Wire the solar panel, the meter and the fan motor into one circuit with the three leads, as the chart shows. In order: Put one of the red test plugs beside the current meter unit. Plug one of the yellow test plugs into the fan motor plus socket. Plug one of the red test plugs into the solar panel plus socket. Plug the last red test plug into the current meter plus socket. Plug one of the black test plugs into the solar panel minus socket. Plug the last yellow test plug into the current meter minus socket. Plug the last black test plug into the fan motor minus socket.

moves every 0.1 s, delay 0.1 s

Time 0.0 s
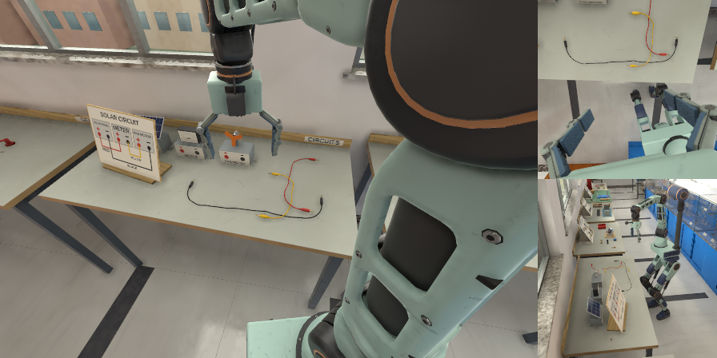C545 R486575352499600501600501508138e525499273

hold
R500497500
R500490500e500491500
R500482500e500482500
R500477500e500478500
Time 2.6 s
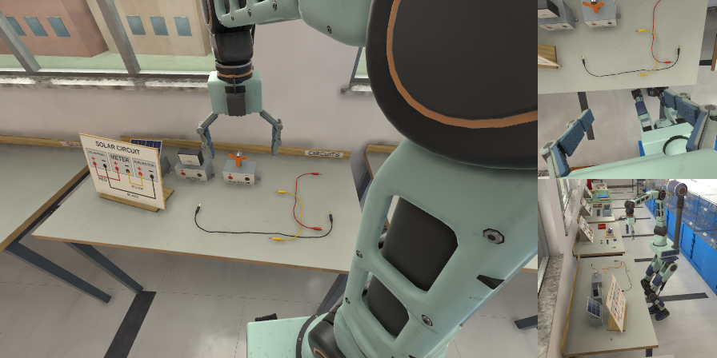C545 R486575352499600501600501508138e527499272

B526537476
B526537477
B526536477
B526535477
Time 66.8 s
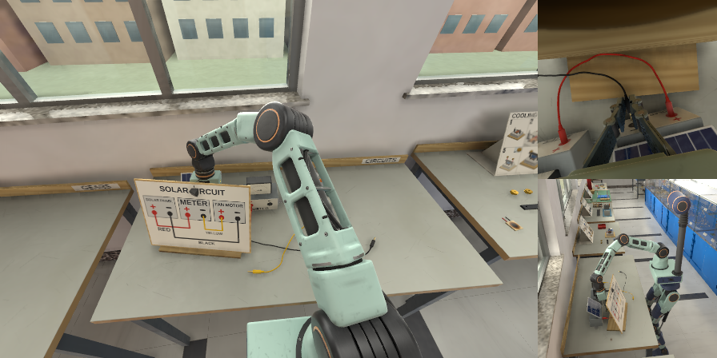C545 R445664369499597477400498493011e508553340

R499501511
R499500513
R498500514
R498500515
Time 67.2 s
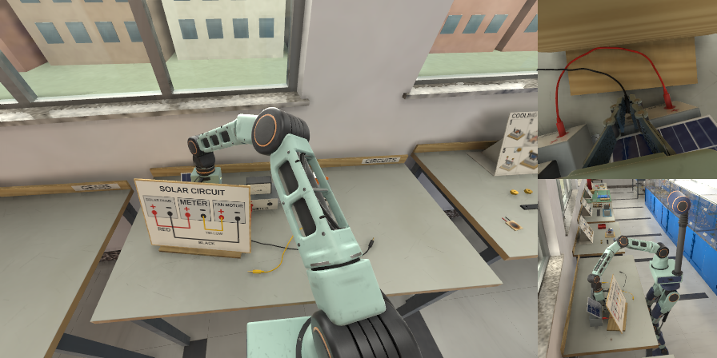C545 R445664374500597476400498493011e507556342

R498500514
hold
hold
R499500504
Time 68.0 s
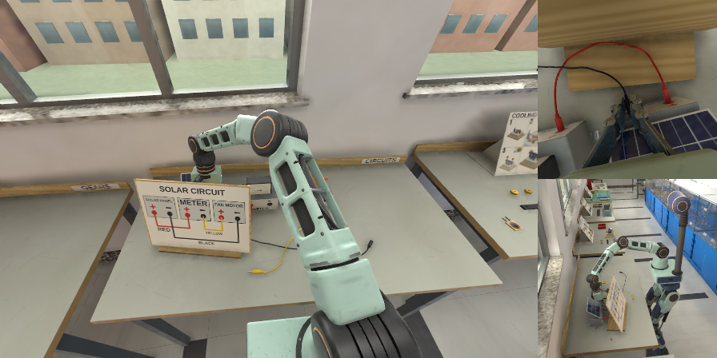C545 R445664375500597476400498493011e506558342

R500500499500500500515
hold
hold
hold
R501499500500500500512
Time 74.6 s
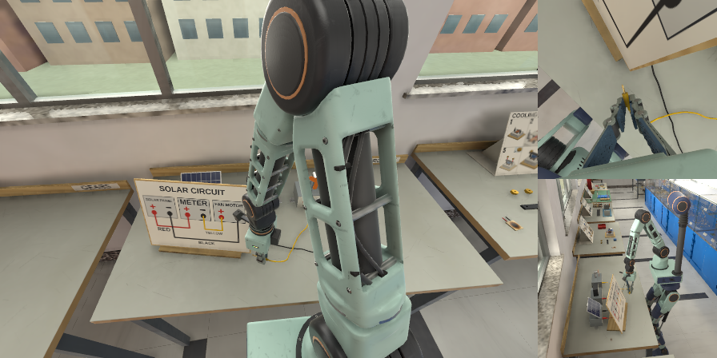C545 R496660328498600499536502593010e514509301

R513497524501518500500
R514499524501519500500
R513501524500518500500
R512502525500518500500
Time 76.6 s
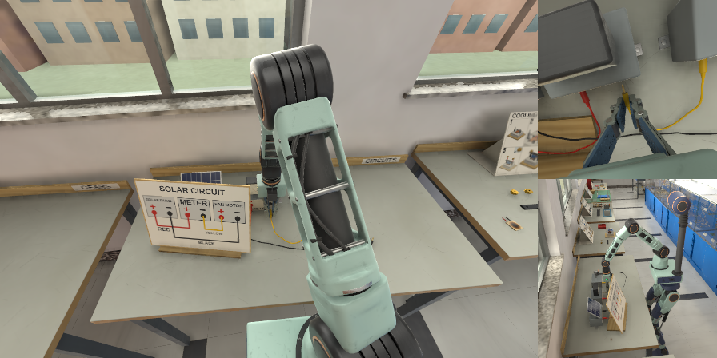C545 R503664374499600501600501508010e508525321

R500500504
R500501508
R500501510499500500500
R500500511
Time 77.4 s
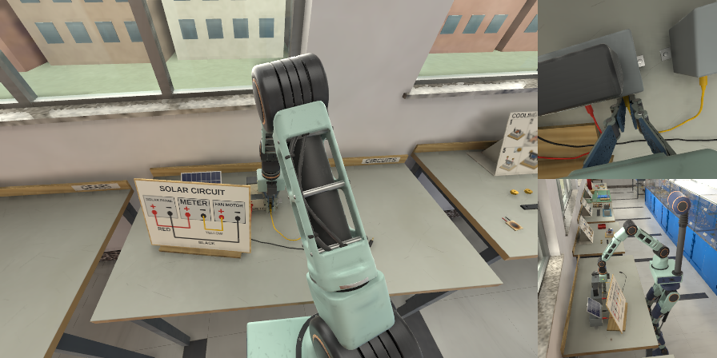C545 R503664381499600499600501508010e508529324

R500501511
hold
R501500503
R502500499
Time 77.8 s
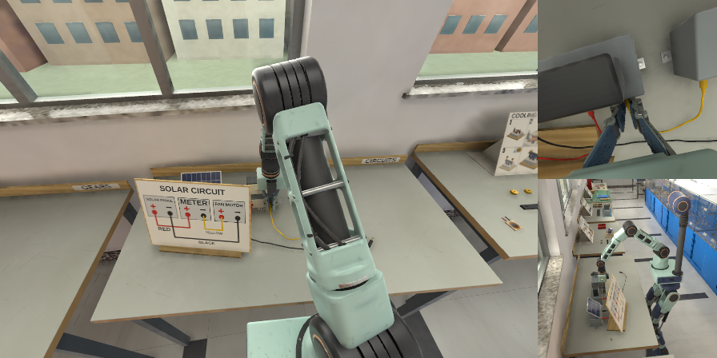C545 R503664383499600499600501508010e508530326

hold
R502500499
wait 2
R502500499500501500515
hold
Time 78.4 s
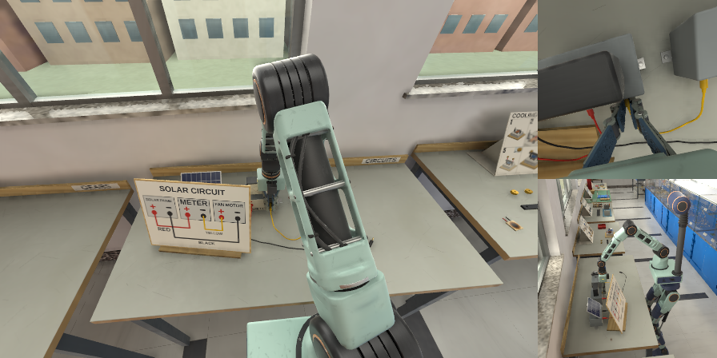C545 R503664382498600500600502508010e508529324

hold
hold
hold
hold
R501494498500500500513
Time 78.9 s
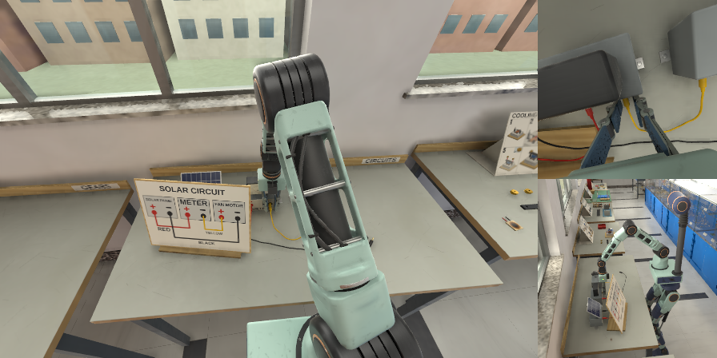C545 R503664382498600500600502507025e508529324

R501483494500501500500
R510478488500503500500
R525482483500507499500
R538490481500510500500
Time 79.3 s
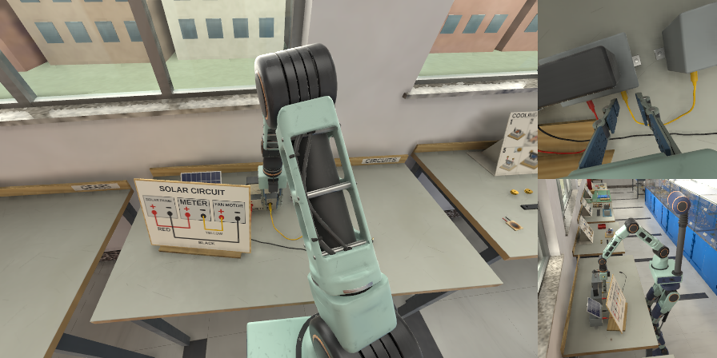C545 R505658379498600500600502505038e510524320

R545496481500511500500
R549499482499511500500
R549500483499511500500
R549500484500512500500
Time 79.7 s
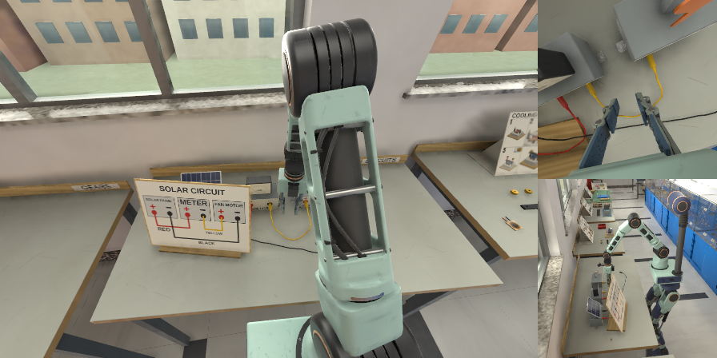C545 R524656371498600501599502489038e519518316

R550501482500512499500
R550501483500511499500
R548502482499511500500
R549501482499511500500
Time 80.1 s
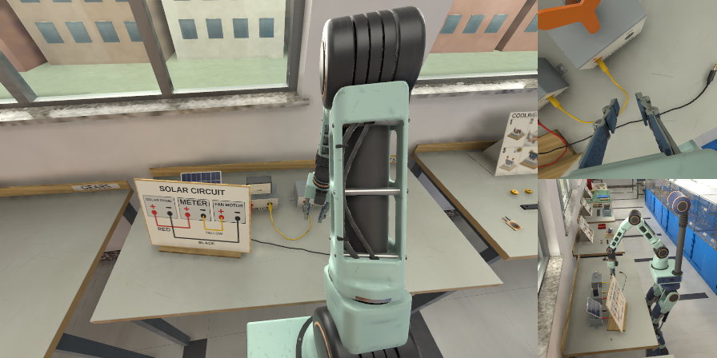C545 R546656363499600501596502472038e529515314

R550499484500511499500
R550498484500511499500e519500499
R549499482500511500500
R549499481500511500500
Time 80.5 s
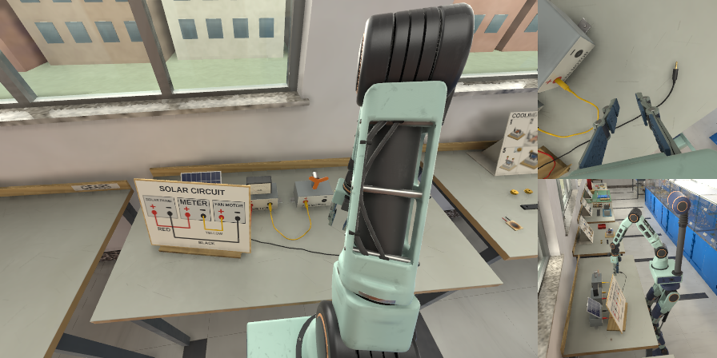C545 R567656356499600501590502457038e539515314

R548500481499511499500
R543501484499511499500
R538501486500509499500
R528501490500506499500
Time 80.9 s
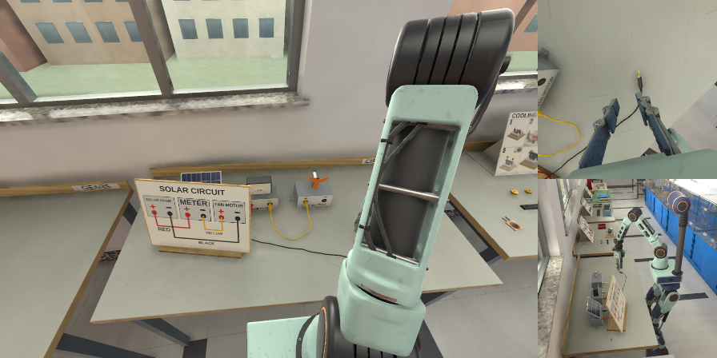C545 R588656348499600501582501442038e549516313

R515501495500503500500
R505500499500501500500
hold
hold
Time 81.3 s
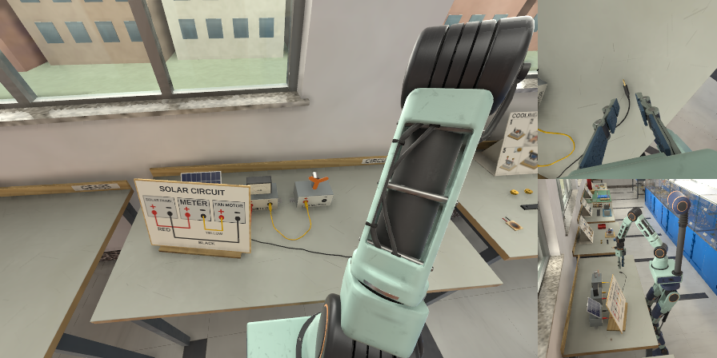C545 R596656345499600501578502437038e553517313

hold
hold
R500513500500501500494
R500525501500502500500
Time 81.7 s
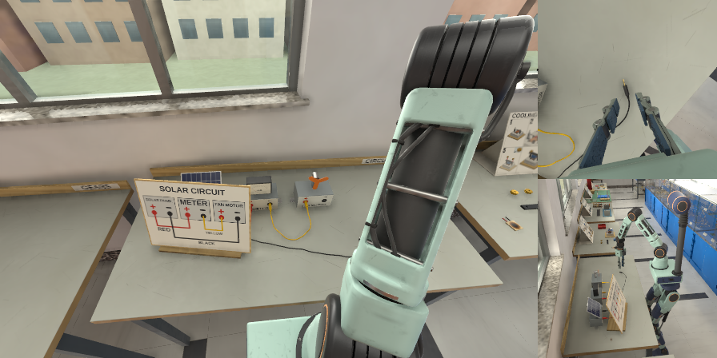C545 R596656345499600501578501438038e553517313

R500532502
R500532502500501500500
R500525501
R500516501
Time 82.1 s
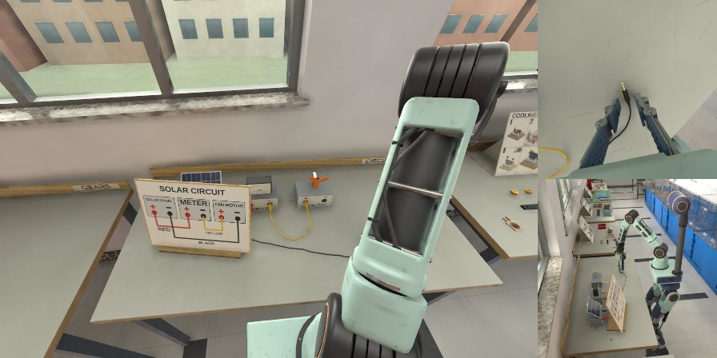C545 R596669346499600501577501436032e558525320

R500507500
hold
R500502500500500500490
R500502500500500500490
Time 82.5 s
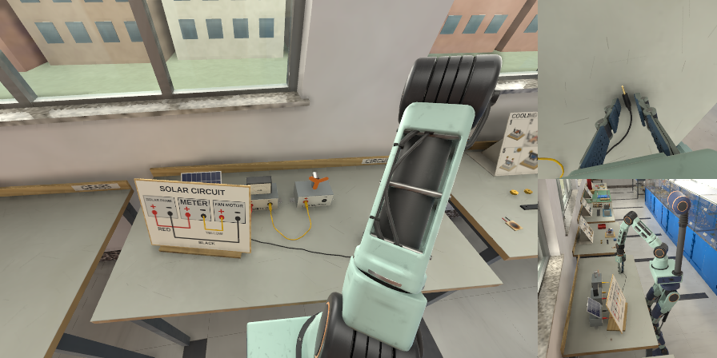C545 R596672346499600501576501436032e560527322

R500502500500500500490
R500502499500500500477
hold
hold
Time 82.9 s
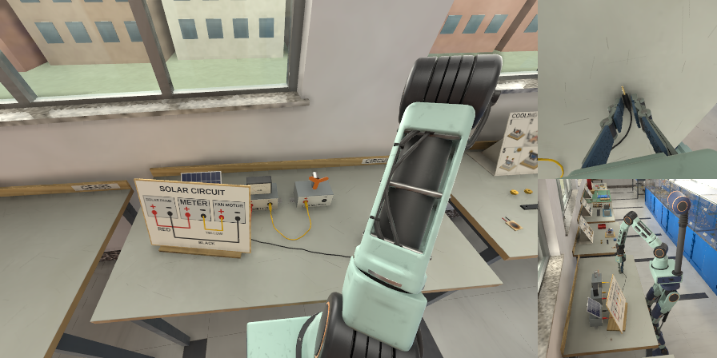C545 R596673346500600501576501435015e560527322

hold
hold
hold
hold
R499489500500497500500
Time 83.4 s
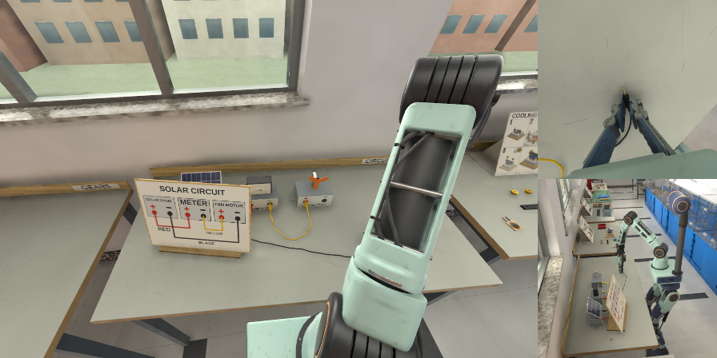C545 R596673346500600501576501435010e560527321

R497477501500494501500
R492469507500489502500
R485470513499485502500
R477482520499483502500
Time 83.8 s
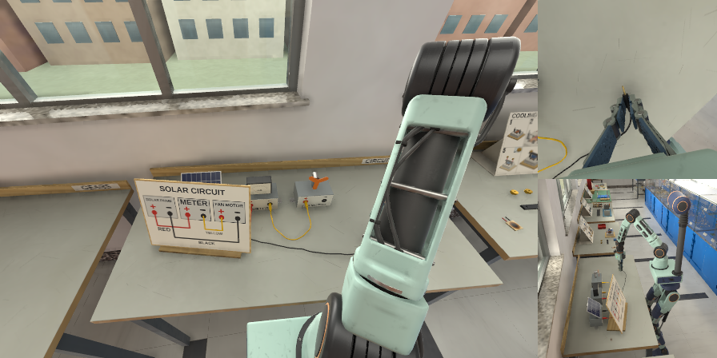C545 R594663348498600502584503445010e557522317

R470496525500482503500
R466504528501482503500
R465505528501482503500
R465506528501482503500
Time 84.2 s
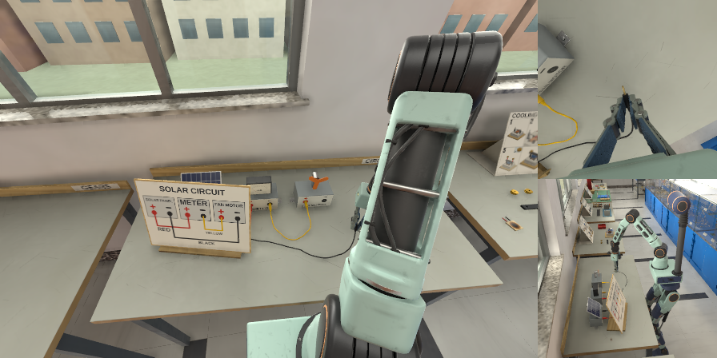C545 R580661359494600500595506469010e552521318

R467507528501482503500
R469506529502483503500
R473505528502485502500e492510512
R481504526502488502500e494510512
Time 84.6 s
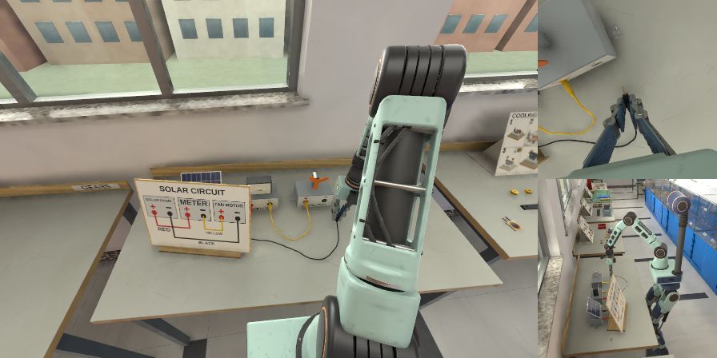C545 R566664371490600499599510495010e549525323

R488503524501491502500e498510510
R494501516501495501500
R498501507501498500500
R500500502
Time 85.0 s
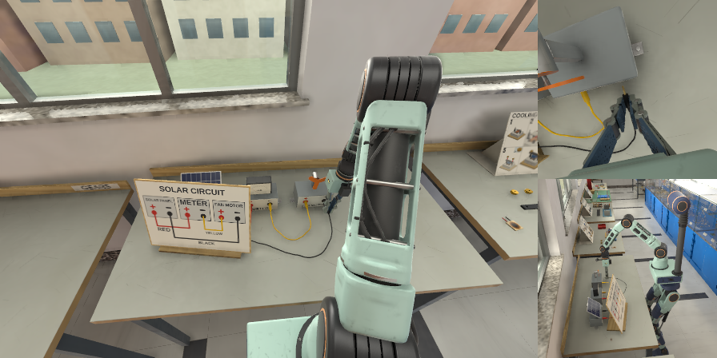C545 R561665380489599499599511507010e546529327

hold
hold
hold
R499499504
R499498508
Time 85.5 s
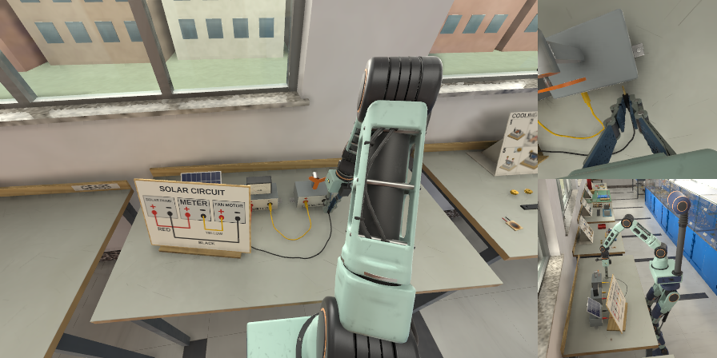C545 R562665380489599500599511507010e547529328

R499498510
R500499511
R499500512
R499499516
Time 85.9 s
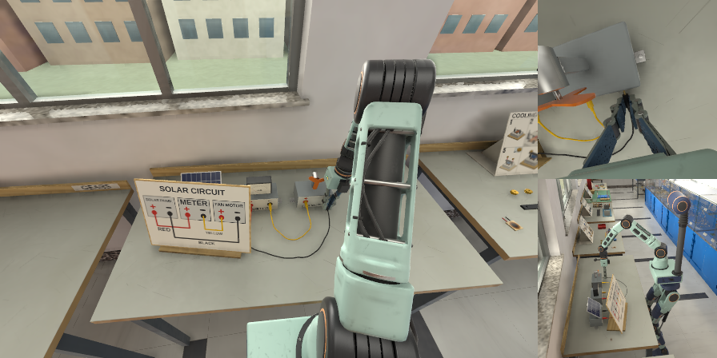C545 R561664384488599499599512507010e546531329

R499499515
R500499513
R500499512
R500499508
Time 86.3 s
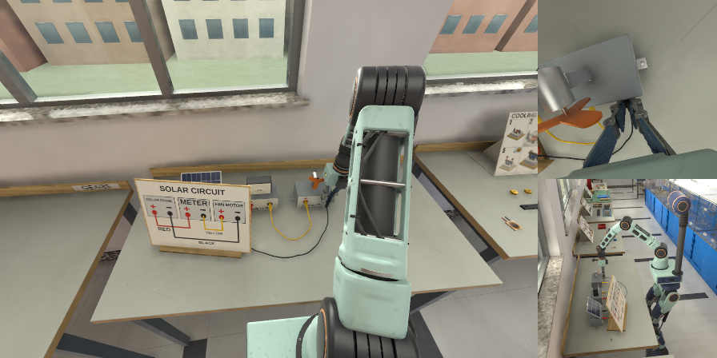C545 R561664388488599498599512507010e546533332

R500499503
R500499499
hold
R501499499
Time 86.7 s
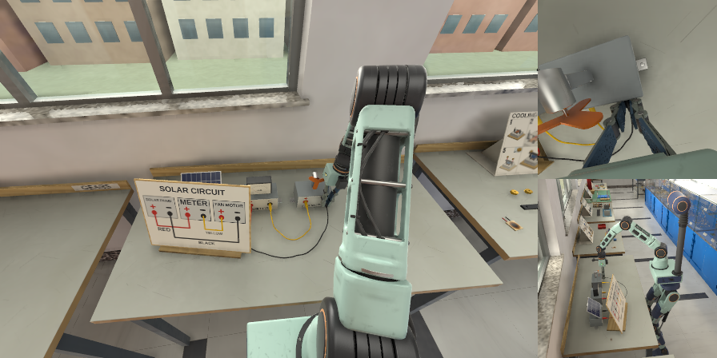C545 R561664387489599499599511507010e546532330

hold
hold
R500499499500500500515
hold
hold
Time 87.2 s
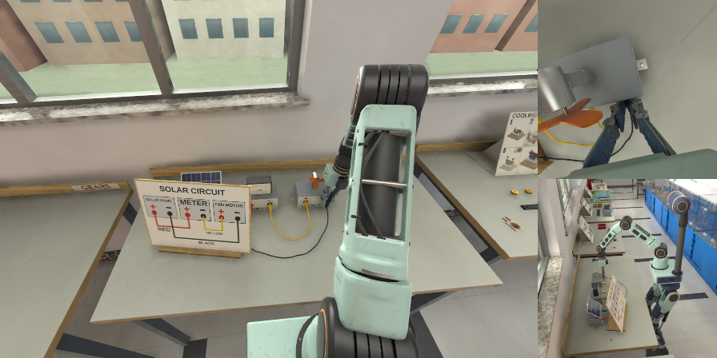C545 R561664387489599500599511508015e546532330

hold
R500500500
hold
R501495499500500500512
R502486496
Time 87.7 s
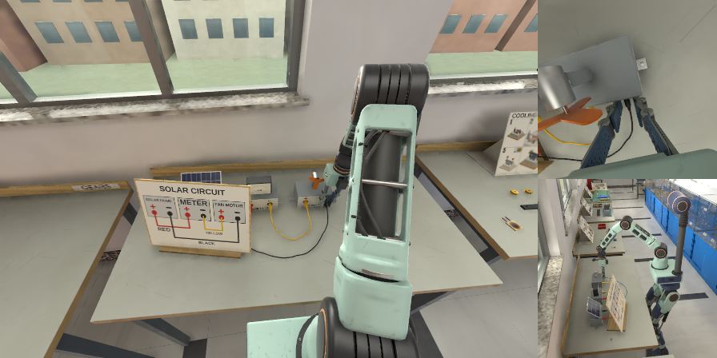C545 R561664387489599500599511507025e546532330

R504477490
R504470482
R503467476500500500533
R501467473
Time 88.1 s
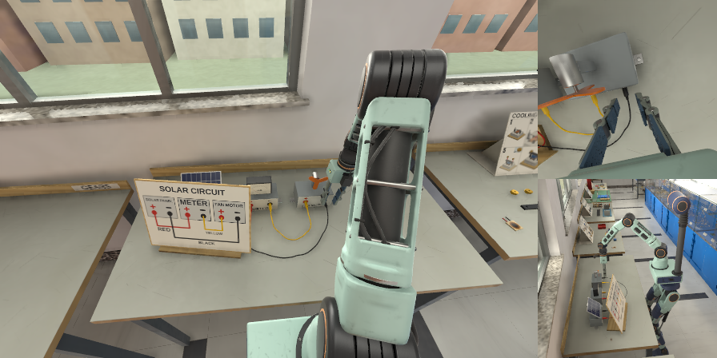C545 R562655383489599500599511507037e545525324

R500470474
R499474478
R499481485
R500491492
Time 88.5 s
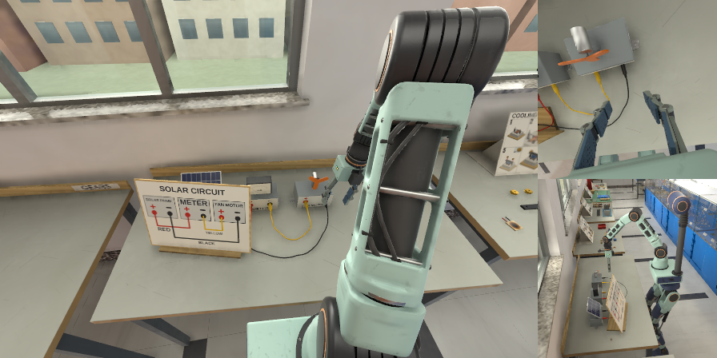C545 R562641372489599501599511508070e543514311

R501497497
hold
hold
hold
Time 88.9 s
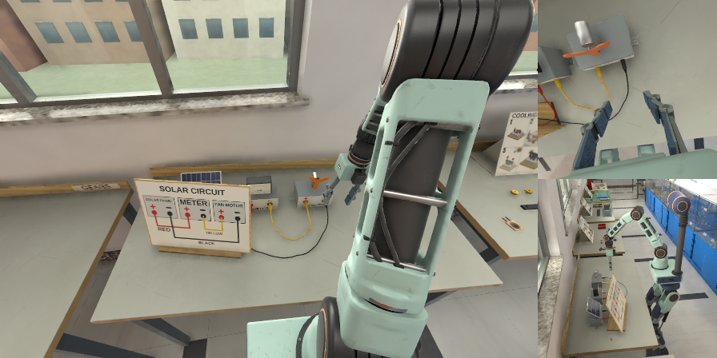C545 R562639370489599500599511508070e543512309

hold
hold
hold
hold
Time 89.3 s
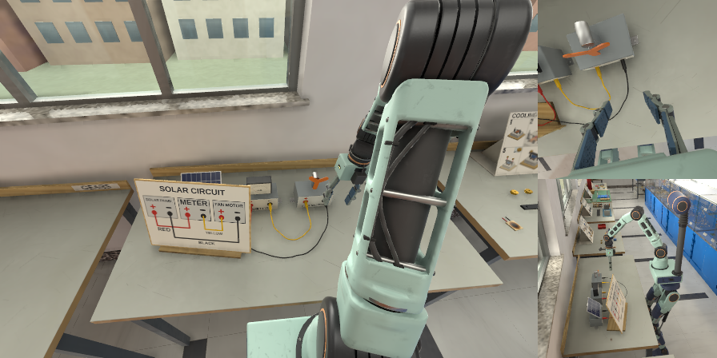C545 R562639370489599500599511508070e543512309

hold
hold
hold
hold
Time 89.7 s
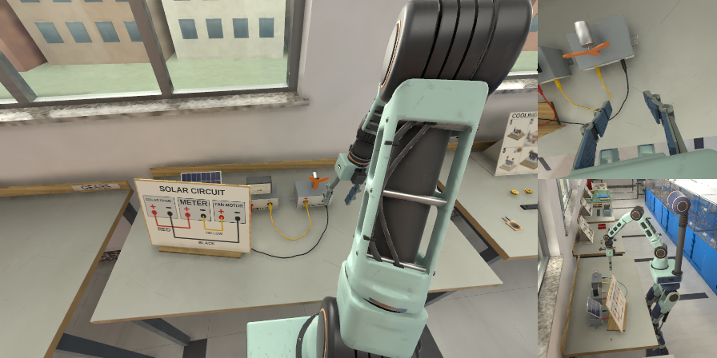C545 R562639370489599500599511508070e543512309

done
